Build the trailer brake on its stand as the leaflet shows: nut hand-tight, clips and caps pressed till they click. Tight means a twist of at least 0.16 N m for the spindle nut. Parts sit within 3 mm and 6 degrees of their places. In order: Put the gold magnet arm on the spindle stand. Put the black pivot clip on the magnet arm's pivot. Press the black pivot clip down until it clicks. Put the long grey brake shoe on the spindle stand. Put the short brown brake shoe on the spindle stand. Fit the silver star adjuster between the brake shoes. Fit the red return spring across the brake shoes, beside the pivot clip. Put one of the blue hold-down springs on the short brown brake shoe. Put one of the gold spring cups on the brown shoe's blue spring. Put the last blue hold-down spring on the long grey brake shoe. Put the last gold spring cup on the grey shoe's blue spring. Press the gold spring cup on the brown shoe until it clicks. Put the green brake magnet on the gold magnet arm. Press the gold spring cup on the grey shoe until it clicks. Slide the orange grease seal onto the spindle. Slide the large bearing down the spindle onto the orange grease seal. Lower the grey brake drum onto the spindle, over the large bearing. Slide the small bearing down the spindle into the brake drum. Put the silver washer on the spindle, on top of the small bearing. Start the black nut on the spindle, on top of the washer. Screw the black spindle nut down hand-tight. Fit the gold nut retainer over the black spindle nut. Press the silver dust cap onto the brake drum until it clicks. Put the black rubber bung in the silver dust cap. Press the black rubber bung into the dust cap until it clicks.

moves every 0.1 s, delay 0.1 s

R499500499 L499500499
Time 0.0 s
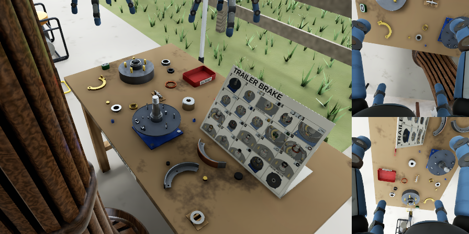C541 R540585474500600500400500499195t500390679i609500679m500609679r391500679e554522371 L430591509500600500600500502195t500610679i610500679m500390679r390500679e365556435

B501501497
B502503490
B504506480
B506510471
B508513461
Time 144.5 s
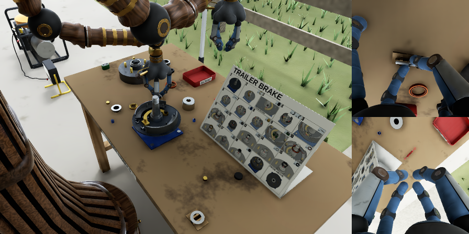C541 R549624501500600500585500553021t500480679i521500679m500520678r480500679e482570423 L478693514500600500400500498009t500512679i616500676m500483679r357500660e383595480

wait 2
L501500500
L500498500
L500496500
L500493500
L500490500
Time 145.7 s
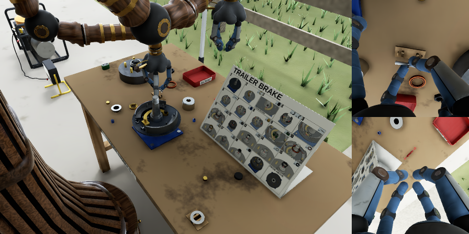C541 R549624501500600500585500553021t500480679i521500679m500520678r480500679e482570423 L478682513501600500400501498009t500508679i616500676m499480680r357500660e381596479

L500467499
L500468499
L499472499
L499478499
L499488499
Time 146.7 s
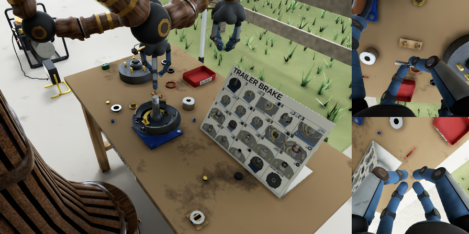C541 R549624501500600500585500553021t500480679i521500679m500520678r480500679e482570423 L477663512502600500400502498009t500508679i616500676m499480680r357500660e378596478

L486494477502501496500
L482492471502501494500
L479491467502501493500
L478491465502501493500
L477491465502502493500
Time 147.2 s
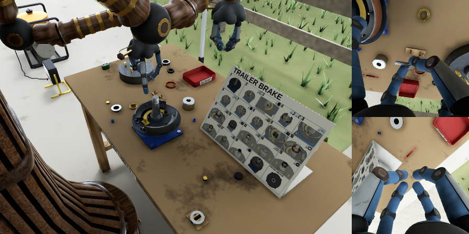C541 R549624501500600500585500553021t500480679i521500679m500520678r480500679e482570423 L468658498512599503401512500009t500508679i616500676m499480680r357500660e362598468

L477490466503502493500
L478490466503501494500
L479491466502501494500
L480492465502502494500
L485496464502501495500
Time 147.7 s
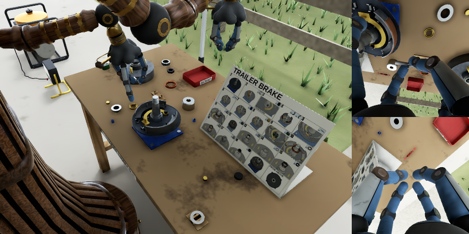C541 R549624501500600500585500553021t500480679i521500679m500520678r480500679e482570423 L456652480524597507403524504009t500508679i616500676m499480680r357500660e340597457

L491500463501500496500
L499504463500501497500
L506506463
L510509462
L512511462
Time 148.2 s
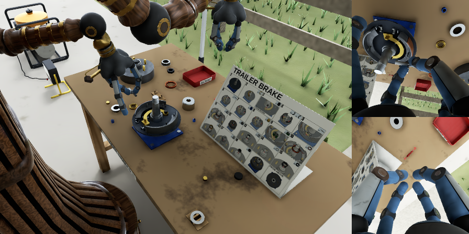C541 R549624501500600500585500553021t500480679i521500679m500520678r480500679e482570423 L455653460530595508405529506009t500508679i616500676m499480680r357500660e330594453

L512512464
L511515468
L510520476
L507525483
L505527491
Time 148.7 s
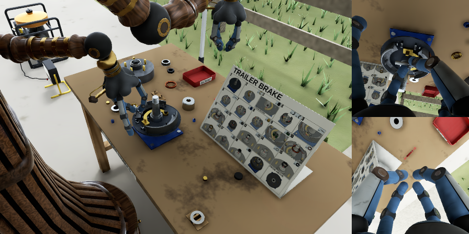C541 R549624501500600500585500553021t500480679i521500679m500520678r480500679e482570423 L461662443530595509405529506009t500508679i616500676m499480680r357500660e338596455

L503527497
L501521501
L499514501
L499507500
hold
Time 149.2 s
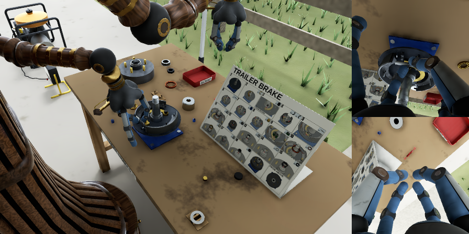C541 R549624501500600500585500553021t500480679i521500679m500520678r480500679e482570423 L463673442530595508405529506009t500508679i616500676m499480680r357500660e340597456

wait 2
L499501500
L499502500
L499503499
L500503499
L500503500
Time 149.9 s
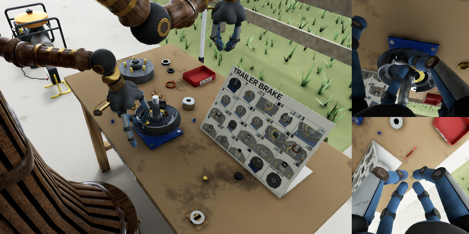C541 R549624501500600500585500553021t500480679i521500679m500520678r480500679e482570423 L463674442530595508405529506009t500508679i616500676m499480680r357500660e340597456

L499503500
hold
L499502499
L499503499
L499503500
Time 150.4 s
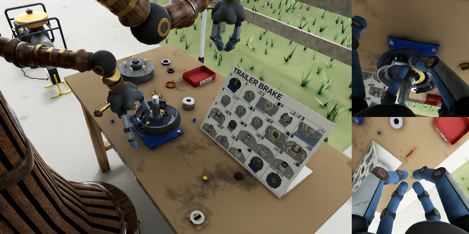C541 R549624501500600500585500553021t500480679i521500679m500520678r480500679e482570423 L463675442530595508405530506009t500508679i616500676m499480680r357500660e340597456

L499503500
L499503500
L499503500
L499503500
L500503500
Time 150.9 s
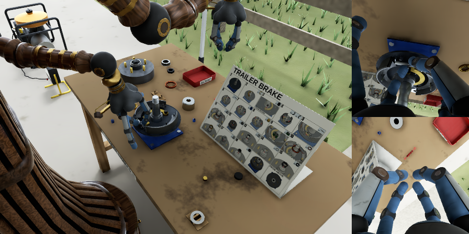C541 R549624501500600500585500553021t500480679i521500679m500520678r480500679e482570423 L463676442530595508405529506009t500508679i616500676m499480680r357500660e340597456

L500500500
hold
hold
hold
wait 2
Lt500508500m500494500r499500499
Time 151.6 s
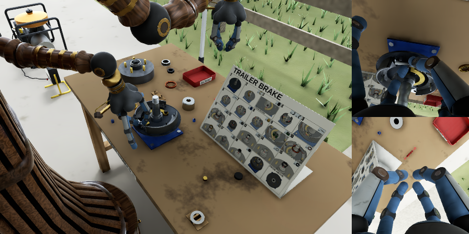C541 R549624501500600500585500553021t500480679i521500679m500520678r480500679e482570423 L463676442530595508405529506009t500508679i616500676m500480680r357500660e340597456

hold
Lt500508500m500494500
Lt500509500m499493501
Lt500509499m499493501
Lt500508500m499495502r497500497
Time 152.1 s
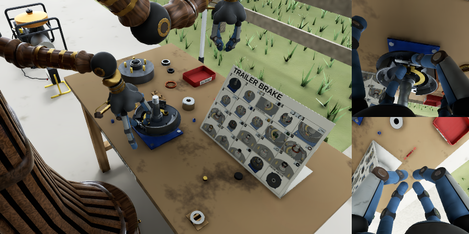C541 R549624501500600500585500553021t500480679i521500679m500520678r480500679e482570423 L463676442530595508405529506027t500519678i616500676m500473680r358500661e341597456

Lt500502501m498499501
Lt500495502m499504500
Lt500492501m500505499
Lt500492501m501508499
Lt500492500m502509498
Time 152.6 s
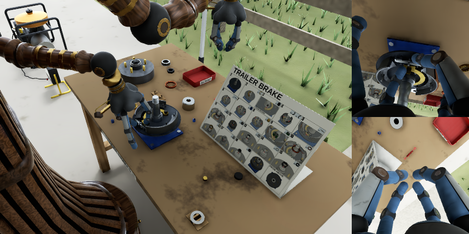C541 R549624501500600500585500553021t500480679i521500679m500520678r480500679e482570423 L463676442530595508405529506024t500517679i616500676m499473681r359500662e341597456

Lt500495500m501506498
L499500500t500500499m500500499
L499496500t500508500m499496501
L498492500501499500500t500509500
L495486499500497502500t500509500
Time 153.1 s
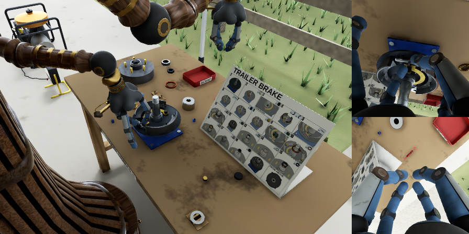C541 R549624501500600500585500553021t500480679i521500679m500520678r480500679e482570423 L463675442530595508405530505020t500516679i616500676m500477680r359500662e340597456

L492481499499495503500t500504500m500498500
L489475500499492505500t500499500
L486474501499490507500m500498499
L484477505498488508500
L481482510498487508500
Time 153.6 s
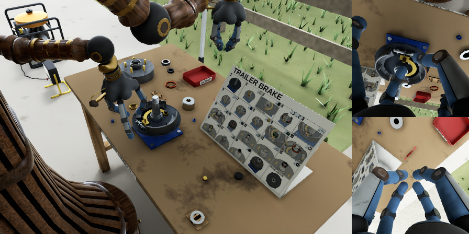C541 R549624501500600500585500553021t500480679i521500679m500520678r480500679e482570423 L457662443521597510403521492026t500520679i616500676m500474679r360500662e340596455

L478488516497486507500
L475494520497485505500
L473498523496485505500
L473501525496486505500
L473502525496486504500
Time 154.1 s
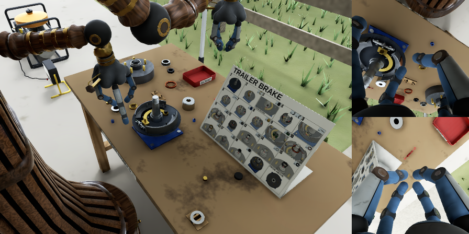C541 R549624501500600500585500553021t500480679i521500679m500520678r480500679e482570423 L444657453508599507407510464027t500520679i616500676m500473679r360500662e335595452

L475502524497486504500
L477502521497487504500
L480502518498490503500
L487501513499493502500
L491501508499495501500
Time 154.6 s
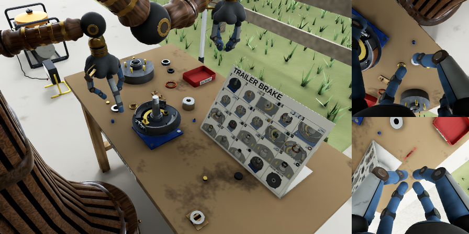C541 R549624501500600500585500553021t500480679i521500679m500520678r480500679e482570423 L432658465501600501417502444027t500520679i616500676m500473679r360500662e329593446

L495501503
hold
hold
Lt500505502i502500499m500495501
Lt500526508i510500496m500476506r495500496
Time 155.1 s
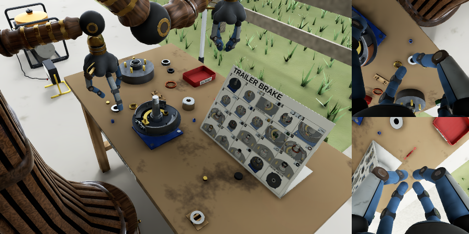C541 R549624501500600500585500553021t500480679i521500679m500520678r480500679e482570423 L430658467500600501419501441027t500520679i616500676m500473679r360500662e328592445

Lt500549509i520500489m500447507
Lt500566502i525500485m500432500
Lt500561493i519500487m501441493r496500496
Lt500539491i511500491
Lt500519494r497500497
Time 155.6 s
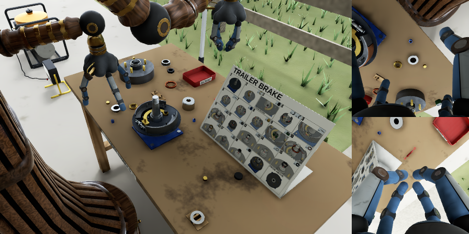C541 R549624501500600500585500553021t500480679i521500679m500520678r480500679e482570423 L430658467500600501419501441180t500598683i643500660m500399682r357500660e328592445

Li505500496m500495498r496500496
Li505500496
hold
Lr497500497
Rt500495502i507500503m500505502r493500503
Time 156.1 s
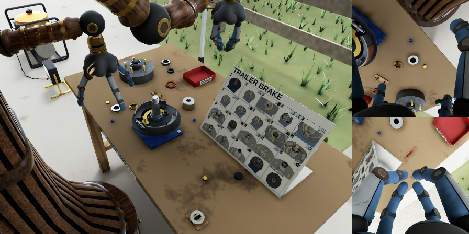C541 R549624501500600500585500553021t500480679i521500679m500520678r480500679e482570423 L430658467500600501419501441195t500610679i645500658m500391679r357500660e328592445

Rt500474508i538500509m500527508r462500509
Rt500448508i572500506m500556508r420500504 Lr497500497
Rt500436502i606500481m500575500r393500481
Rt500446495i586500473m500560494r415500472
Rt500461491m500538491 Lr497500497
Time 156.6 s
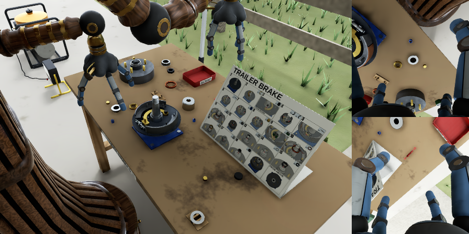C541 R549624501500600500585500553145t500419687i610500680m500584686r386500679e482570423 L430658467500600501419501441195t500610679i646500658m500391679r359500662e328592445

Rt500478493i519500487r483500487
Rt500489496i508500493r492500493 Lr497500497
Rr495500496 Lr497500497
Rt500501500i504500496 Lr494500494
Ri505500496
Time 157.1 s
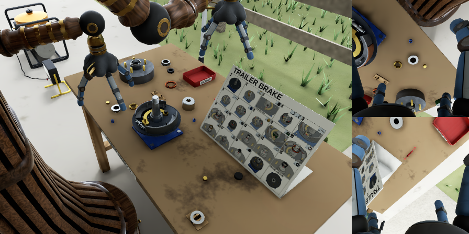C541 R549624501500600500585500553195t500389678i642500661m500609679r354500657e482570423 L430658467500600501419501441195t500610679i646500658m500391679r361500664e328592445

R499502500t500510500i504500497m500494500 Lt500494500m500506500
R500504500t500513500m500489500 Lt500489500m500512500
R501508500t500511500m500488500 L499502499t500489500m500512500
R502513501500499500500t500508500m500489500 Lt500491500m500511500
R502518501t500505500m500489500 Lt500494500m500512500
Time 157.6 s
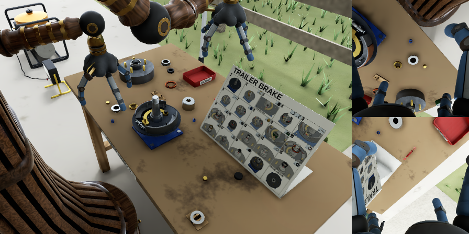C541 R549626501500600500585500553174t500403679i645500658m500597679r354500658e482570423 L430658467500600501419501441175t500598679i646500658m500403679r360500663e328592445

R502520501t500505500m500489500 L500501499t500495500m500512500
R501523501t500506500m500489500 Lt500494499m500512500
R500524501501499499500t500507500m500489500 Lt500493499m500512500
R500524500t500508500m500488500 Lt500492500m500512500
R500525500t500508500m500488500 L499501499t500492500m500512500
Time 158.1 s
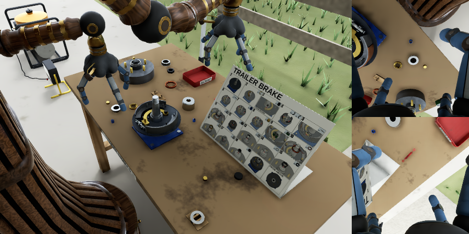C541 R551638502500600500584500554147t500413679i645500659m500580679r354500658e482569424 L431659466500600501419501441146t500587679i646500658m500421679r360500663e328592445

R500525500t500508500m500488500 L499502499t500491500m500512500
R499524500500500500500t500508500m500488500 Lt500491500m500512500
R499524500t500508500m500488500 Lt500491500m500512500
R500524500t500508500m500488500 L499501500t500492500m500512500
R500523499t500509500m500488500 Lt500491500m500512500
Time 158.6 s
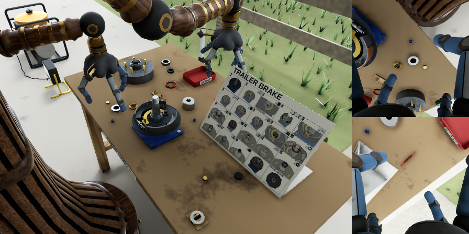C541 R551652502500600499584500554116t500426679i645500659m500562679r354500658e483568425 L430659466500600501419501441114t500573679i646500658m500439679r360500663e328592445

R500519499t500512500m500488500 L499501499t500488500m500512500
R499514499t500512500m500487497 Lt500488500m500512496
R499509500t500512500m500487492 L499502499t500488500m500512491
R499505500t500512500m500489489 Lt500488500m500510489
R499502500t500512499m500489487 Lt500488500m500511488
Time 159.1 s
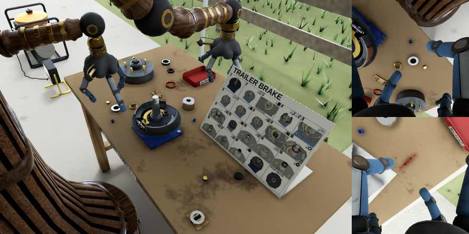C541 R551660502500600500584500554078t500444679i645500659m500542674r354500658e484566427 L430659466500600501419501441077t500556679i646500658m500459673r360500663e328592445

R499501499t500512494m500489491 Lt500488494m500512492
Rt500512490m500489496 Lt500488489m500511496
Rt500510489m500490499 Lt500489487m500510499
Rt500512490m500494500 Lt500488490m500506500
Rt500510494m500494500 Lt500490495m500506500
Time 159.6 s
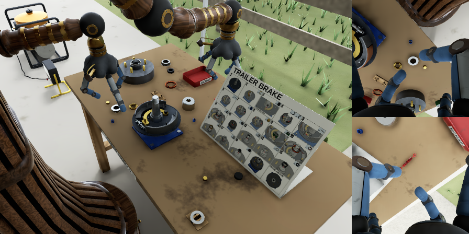C541 R551661502500600500584500554042t500464668i645500659m500526663r354500658e484566427 L430659466500600501419501441041t500536666i646500658m500475663r360500663e328592445

Rt500508497m500495500 Lt500493498
Rt500505499 Lt500496499
Rt500504499m500498499 Lt500496499
Rt500504500 Lt500496500
Rt500505500 Lt500499500m500500499
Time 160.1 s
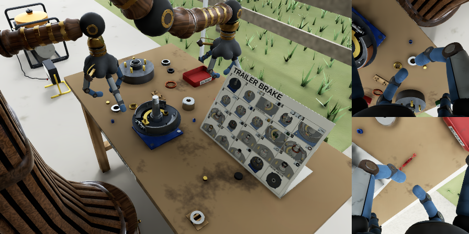C541 R551661502500600500584500554025t500475663i645500659m500520663r354500658e484566427 L430659466500600501419501441026t500525663i646500658m500479663r360500663e328592445

R499501499t500501500m500499500 L500502499t500498499i499500501m500504497r495500496
R499506499t500503498i499500500m500494497r502500501e500506500 L500506499t500497500i500500499m500499500r494500495e502506500
R499513499t500501500i501500499m500499500r500500499e500513500 L499513500t500497498i499500501m500503498r496500496e502514500
R499520499t500504498i500500499m500496497r501500501e500519500 L499520500t500496497i496500504m500507496r501500501e501520500
R500524500t500501501i505500496m500503502r498500499e501520501 L499525499t500499501i503500497m500498501r498500498e501521501
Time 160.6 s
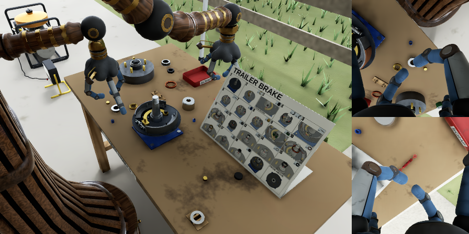C541 R551665502500600500584500554018t500479662i642500661m500517662r355500658e484569427 L430663466500600501419501441020t500521661i643500660m500482661r356500659e329595445

R499527500e502519502 L499527499i503500497e501522501
R499524500m500503502e501520501 L499524500m500495503e501521500
R500521499e500521500 L499522500r497500497e501521500
R500520499r499500499e500521500 L499521499e501521500
R499521499e500521500 L499521499e501521500
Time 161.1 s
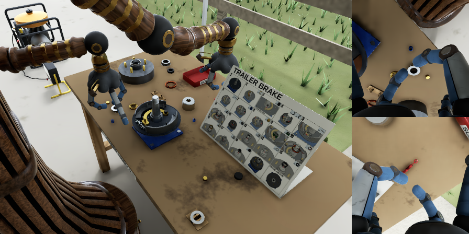C541 R551678502500600500584500554020t500480663i645500659m500519663r355500659e484580427 L430677466500600501419501441021t500521663i646500657m500480663r356500660e328607445

R499521500e500521500 L499522499e501521501
R499521500r498500498e500521500 L499521499e501521501
R499520500e500521500 L500520500e502521500
R499516499e499522498 L500516500e502521500
R500509499e499517498 L499510499e501516501
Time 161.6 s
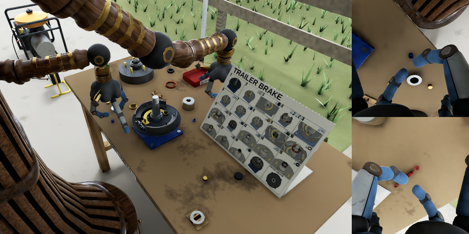C541 R551689502500600500584500554020t500480663i645500659m500519663r356500659e484592427 L430688466500600501419501441021t500521663i646500657m500480663r356500660e328619445

L499504499
hold
hold
hold
hold
R499502499 L499502500
